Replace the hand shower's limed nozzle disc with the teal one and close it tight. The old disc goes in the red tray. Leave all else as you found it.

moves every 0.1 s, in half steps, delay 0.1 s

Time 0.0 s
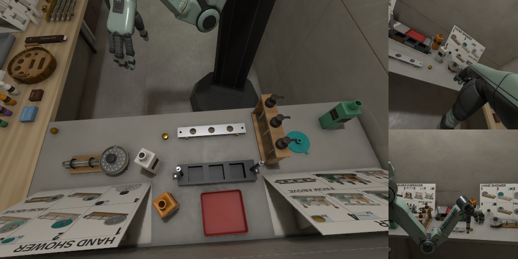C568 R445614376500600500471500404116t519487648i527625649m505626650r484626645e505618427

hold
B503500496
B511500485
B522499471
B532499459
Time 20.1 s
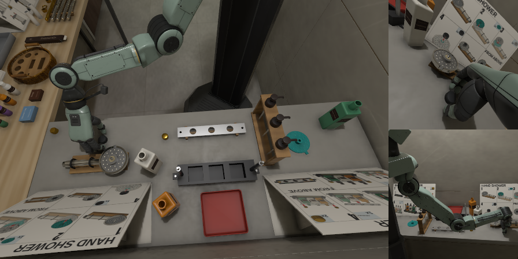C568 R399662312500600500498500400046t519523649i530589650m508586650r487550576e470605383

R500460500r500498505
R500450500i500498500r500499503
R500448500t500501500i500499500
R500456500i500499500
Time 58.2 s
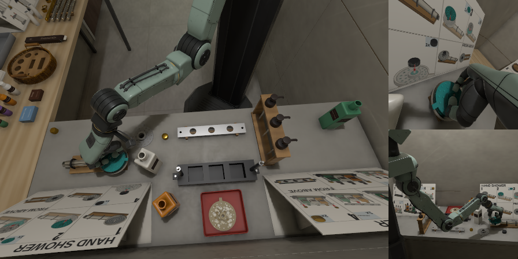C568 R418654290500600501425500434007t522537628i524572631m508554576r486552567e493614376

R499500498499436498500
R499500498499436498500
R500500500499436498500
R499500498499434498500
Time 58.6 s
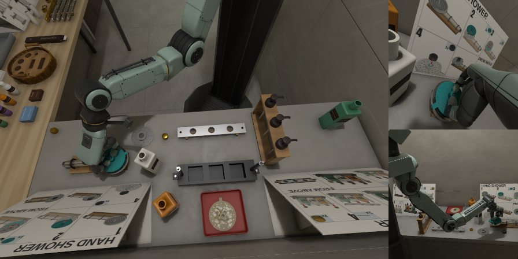C568 R418654289499600500471500404007t522537628i524572631m508554576r486552567e485611376

R502500499502432499500
R502500499502430499500
R502500499500432497500
R500498500500440497500
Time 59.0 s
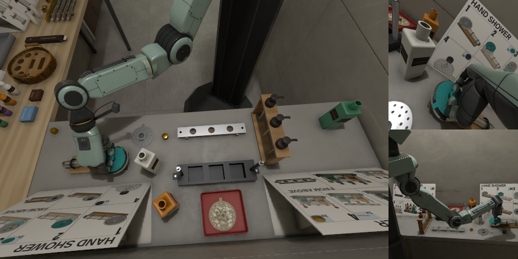C568 R418655289499600500517500401007t522537628i524572631m508554576r486552567e473602371

R502498499500446497500
R502498499500448497500
R502498499500462500500
R500498500500484500500
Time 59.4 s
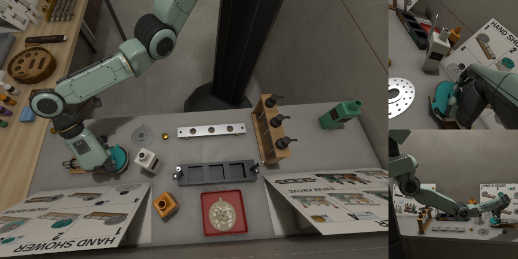C568 R418654288500600500555500416007t522537628i524572631m508554576r486552567e464589364

hold
Rt500506498i501493496
R500498500t500503499i501495497
hold
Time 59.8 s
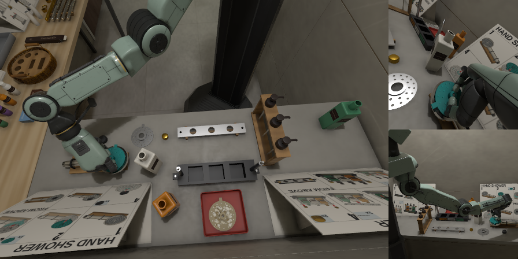C568 R418654288500600500558500418007t522537628i524572631m508554576r486552567e463588364

hold
R500500500500488500500
R502502499500478500500
R502506499500484500500
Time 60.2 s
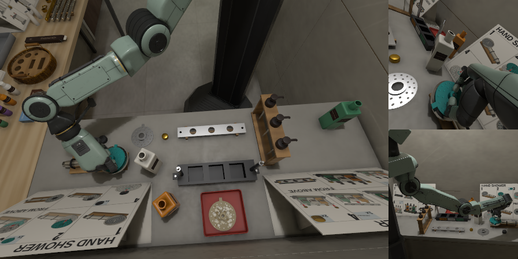C568 R418655288500600500564500423007t522537629i524572631m508554576r486552567e461584361

R500512500t500505498i501494497
R500516500t500504498i501495497
R500512500
Rt500503499
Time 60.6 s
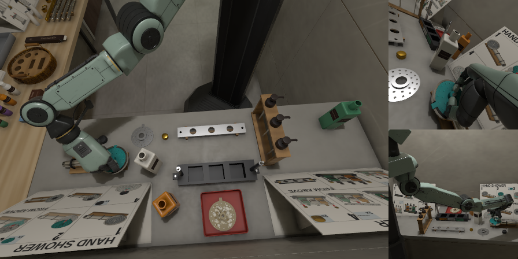C568 R418657288500600500566500425007t522537628i524572631m508554576r486552567e460581360

R500504500
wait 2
Ri501495498
Rt500501500i500498500
Rt500499500i500501500
hold
Rt500499500i500501499
Rt500498500i500501500
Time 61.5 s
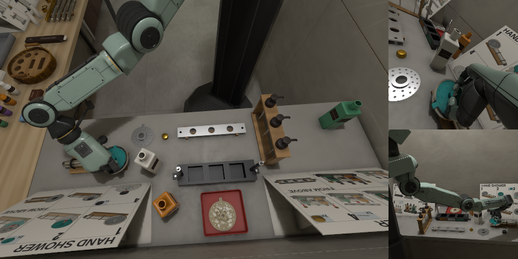C568 R418658288500600500566500425009t522536628i524574630m508554576r486552567e460581360

Rt500496501i500503500
Rt500493502i499508500m500499504r500498503
Rt500495501i499506500m500499507r500497507
Rt500499500m500500507r500497508
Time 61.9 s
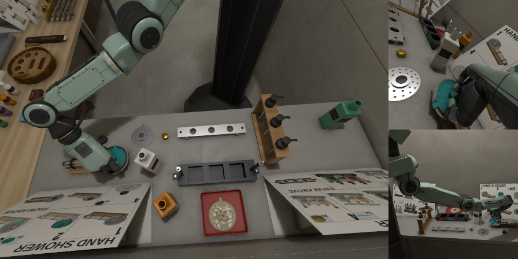C568 R418658288500600500566500425017t522530629i523580630m508553578r486551569e460581360

R500494500t500502499m500500507r500499507
R500478500m500500506r500500505
R501460502t500499500i500502500m500499505r500500503
R501454512500502500500t500495500i499506500
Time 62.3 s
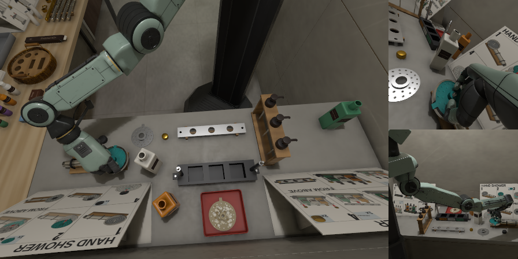C568 R418653288500600500566500425017t522531628i523582630m508553588r486549579e461583361

R503458525t500493501i499507500r500500501
R509472543500504500500t500494500
R515486558502504499500t500497500
R522496565502504499500
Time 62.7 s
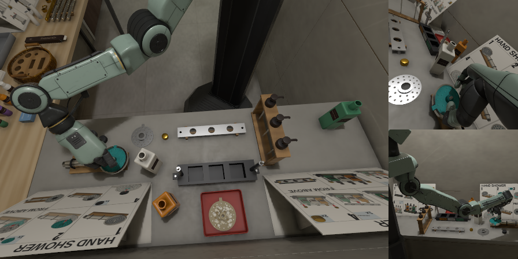C568 R419647295499600500564500423027t522524629i522588630m508552589r486549580e466594369

R536504565502506499500
R552514566
R565526557500504497500
R571538545500506497500
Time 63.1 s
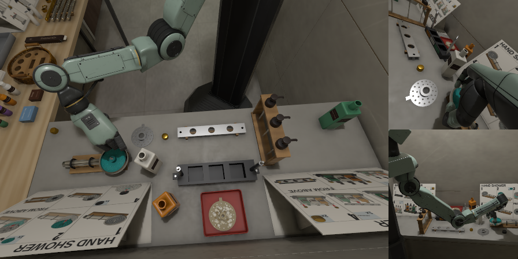C568 R430649311499600499561500421028t522524629i522589630m508552589r486549580e478609380

R559546531502506499500
R532546514
R510532503
R503516500
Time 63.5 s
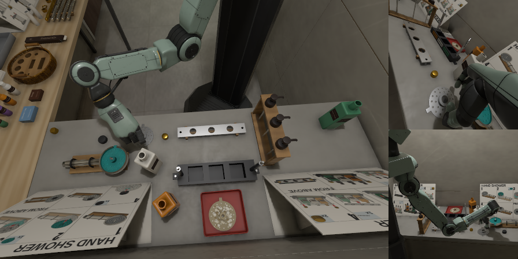C568 R439657315499600500558500419028t522524629i522589630m508552589r486549580e486615385

hold
hold
hold
hold
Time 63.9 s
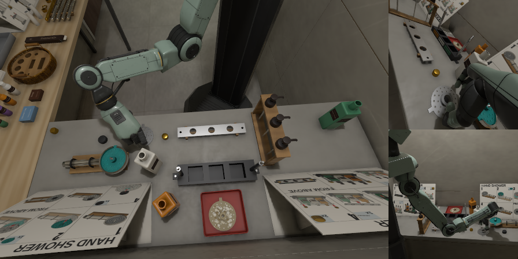C568 R439658315500600500559500419028t522524629i522589630m508552589r486549580e486615385

R499516498
R500532500
R502536499
R500532500
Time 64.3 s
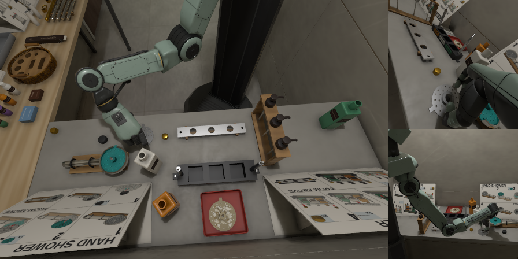C568 R439663315500600500559500419028t522524629i522589630m508552589r486549580e487615385

R500524500
R501516502
R500508500
hold
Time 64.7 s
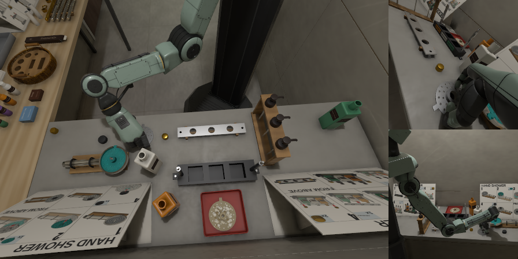C568 R439668315500600500559500419028t522524629i522589630m508552589r486549580e487616386

hold
Rt500502500i500498500
Rt500505500i501495500
Rt500505500
Rt500504500i501495500
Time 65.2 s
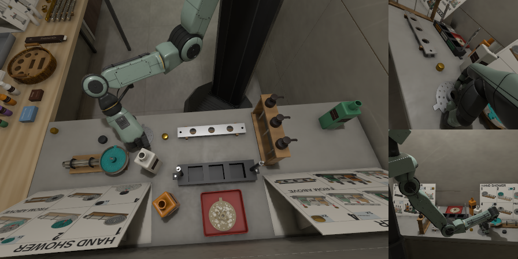C568 R439668315500600500559500419022t522527629i523584630m508552589r486549580e487616386

Rt500503500i500495500
Rt500498500i499500500
Rt500502499i500497499m500500499r500500499
Rt501507498i501493497m500500496r500500496
Rt501510497i502490496
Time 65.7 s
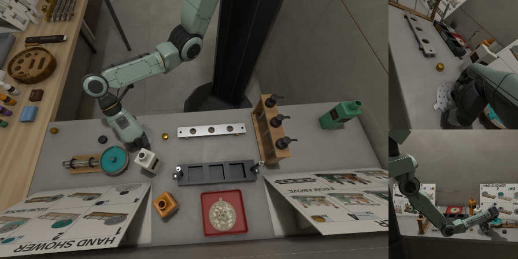C568 R439668315500600500559500419019t522529629i523582630m508552588r486549578e487616386

Rm500500496r500500496
Rt501511497i502489497m500500496r500500497
Rm500500496r500500497
Rm500500496r500501497
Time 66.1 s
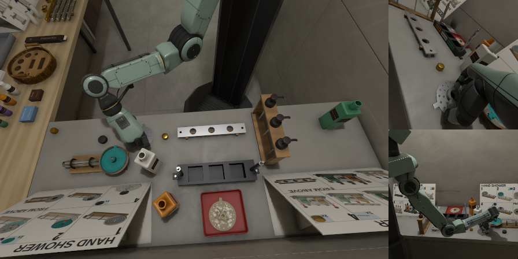C568 R439668315500600500559500419017t522530629i523581631m508552581r487549573e487616386

R500498500i502489496m500500496r500501497
R500490500
R500476500m500501497r500501497
R498456497
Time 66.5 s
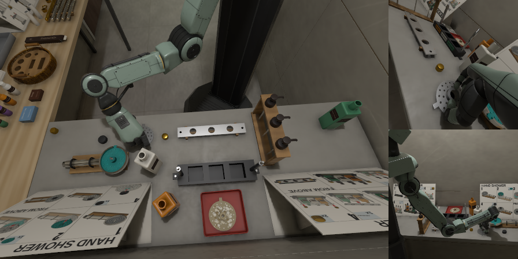C568 R439665315500600500559500419018t523530629i524581631m508553578r486550570e487616386

R494440492
R480430475m500501499r500501499
R465428454502498499500
R451440439502496499500
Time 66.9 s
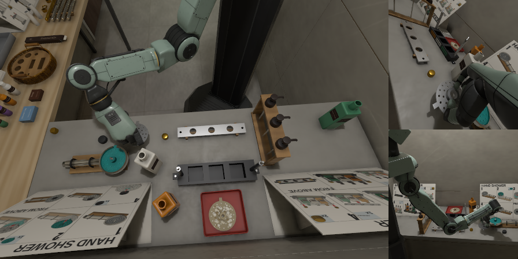C568 R433649307500600500559500420018t523530629i524581631m508554576r486552568e481610380

R444458432
R448474434500498500500
R453488440498498501500
R457502447
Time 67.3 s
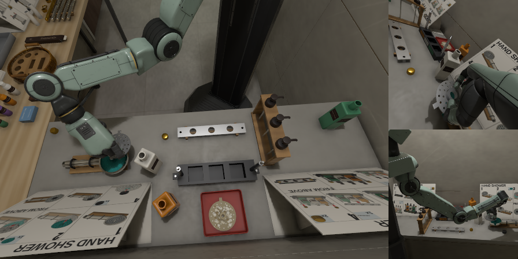C568 R422645294500600501561500421018t523530629i524581631m508554576r486552568e468595368

R465518458498498501500
R479532473
R490536490
R499530498
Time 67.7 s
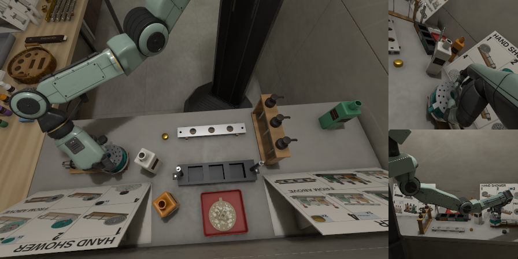C568 R418650289501600501562500421018t523530629i524581631m508554576r486552568e462585362

R500518500
hold
hold
hold
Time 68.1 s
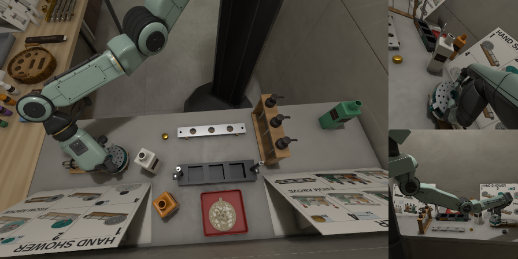C568 R418653288500600500562500421018t523530629i524581631m508554576r486552568e462586362

hold
R498502501
R498506501500498500500
R500508500
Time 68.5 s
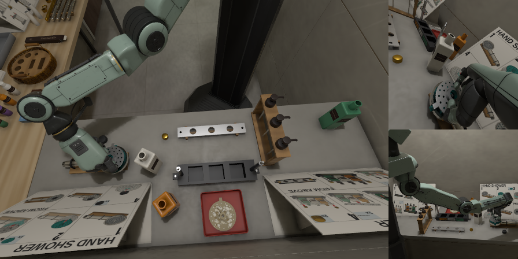C568 R418653289500600500562500422018t523530629i524581631m508554576r486552568e461585362

R500510500
R500506500
R500502500
hold
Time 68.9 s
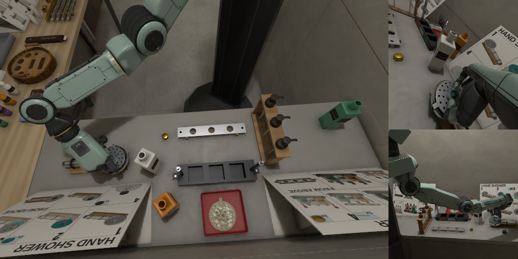C568 R418655289500600500562500422018t523530629i524581631m508554576r486552568e461584362

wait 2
R500502500
R500504500
R500506500
R500508500
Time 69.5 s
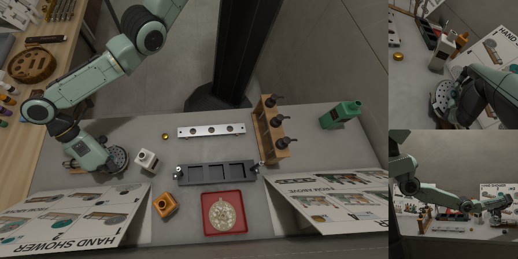C568 R418656288500600500562500422018t523530629i524581631m508554576r486552568e461584362

R500510500
R500510500
hold
hold
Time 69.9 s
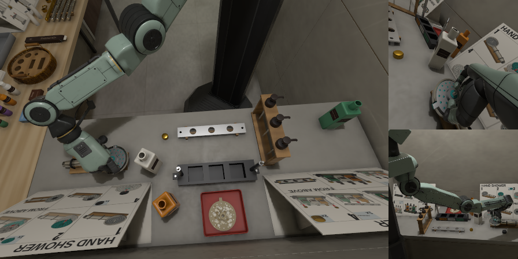C568 R418657288500600500562500422018t523531629i524581631m508554576r486552568e461583361

Rt501508497i501491496
Rt500503499i500497499
Rt500499500i500500501
Ri500501500
Rt500499500
Rt500499500i500501500
Rt500496500i500502500
Rt499493501i499506499m500499504r500499503
Rt500495500i499506499m500500507r500498507
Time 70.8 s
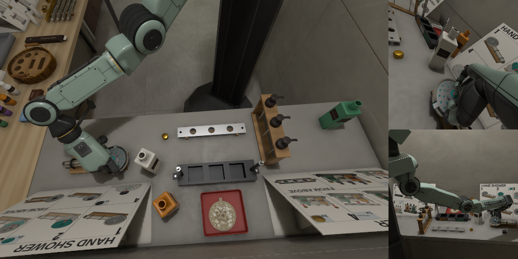C568 R418658289500600500562500422024t522526629i523584631m508554576r486551568e461583361

Rt500499499m500500507r500497508
R500496500i499500500m500500507r500499506
R500476500m500499506r500499505
R500454500t500501500m500499505
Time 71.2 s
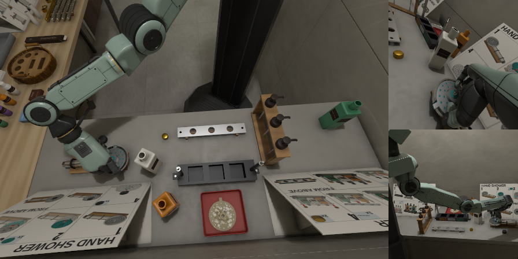C568 R418657289500600500562500422029t522524628i522589630m508553586r486549577e461584362

R500444500
R501450502
R501472502
hold
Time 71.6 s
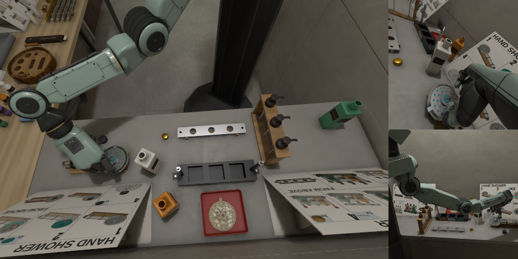C568 R418646289499600500562500422027t522524628i522588630m508552589r487548579e462586363

hold
hold
Rt500498504i500504506m499500505
Rt500489515i501515517m498502524
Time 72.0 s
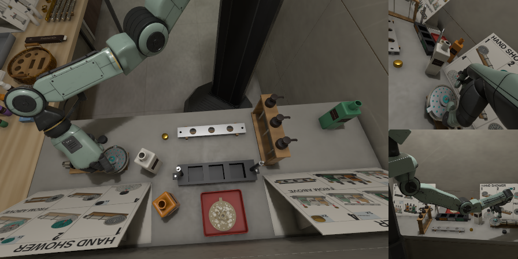C568 R418646289500600500562500422030t522523632i522592635m508552593r487548579e462586362

Rt499475519i505528518m498526549
Rt501468513i507528510m501564551
Rt499476504i506514503m502561531
Rt498488499i504505500m502543508
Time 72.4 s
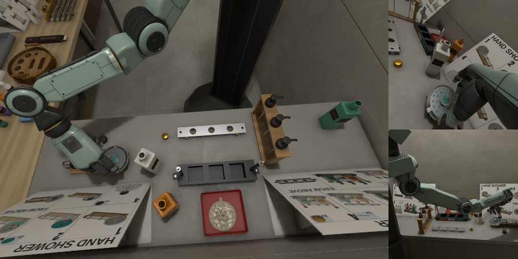C568 R418646289500600500562500422110t522489648i529622650m508613651r487548579e462586362

Ri502503499m501518500
hold
R498500501t499501500i501499500m500498499
R491498511500508500500t499505501i501496500m500493500
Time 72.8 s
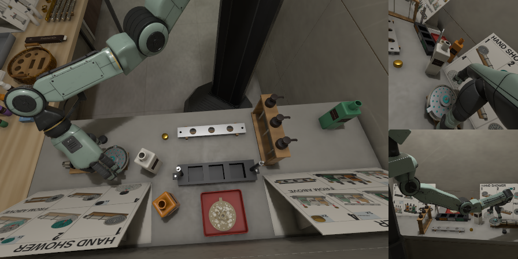C568 R418646289500600500562500422116t520488648i530621651m508624650r487548579e462586362

R483498522500514500500t499508501i501494499m500490500
R478498528500516500500t500509500i500495498m500490500
R478498528500516500500t500510500i500496498m500489500
R479500530500516500500t500510500i500495499m500489500
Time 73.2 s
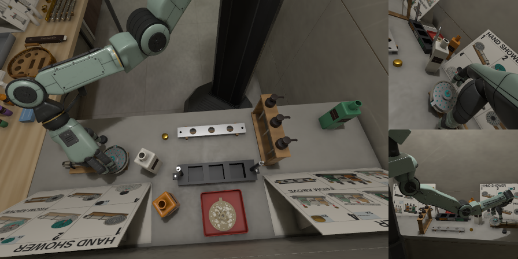C568 R413645295500600500551500414091t520501649i531612650m508609650r487548579e462590367

R480500527500516500500t500510500i500492500m500489500
R480500527500516500500t500511500i500490500m500490500
R478500528500516500500t500511500i500490500m500490500
R478502528500514500500t500511500i500490500m500490500
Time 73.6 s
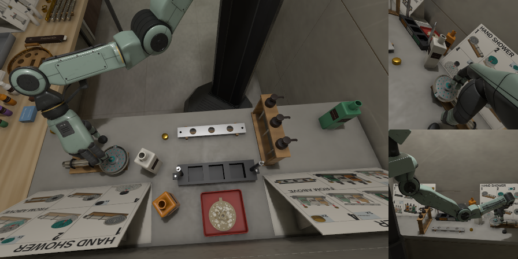C568 R409645300500600500542500409067t519512649i531601650m508597650r487548579e463594373

R478502528500514500500t500510500i500490500m500495500
R478502528500516500500t500508500i500495500m500495500
R480504527501516502500t500502500i500495500
R481508528501516502500t500498500i500499500m500499500
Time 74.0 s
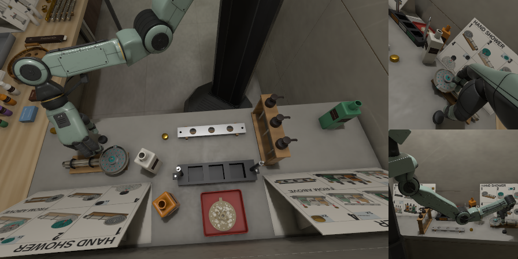C568 R404646307500600500531500405049t519523649i531591650m508589650r487548579e464597377

R481510526500516500500t500503500i500497500m500498500
R482516523500518500500t500501500i500499500m500500499
R485522520500518500500t500503500i500498500m500498500
R491528511500514500500t500501500m500501500
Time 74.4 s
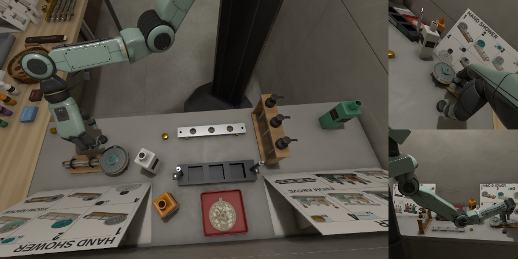C568 R400649312500600500518500402046t519523649i531589650m508588649r487548579e465600381

R496530505500510500500
R500520503501506502500
hold
hold
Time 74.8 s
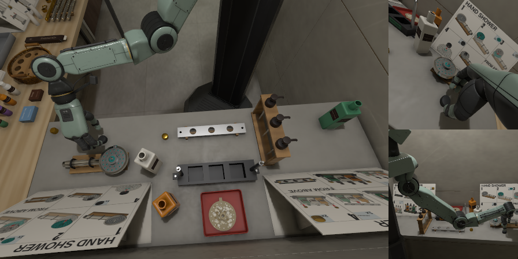C568 R399654313500600501513501401046t520524649i530588650m508589650r487548579e466602382

hold
hold
R499516498
R499532498
R499536498
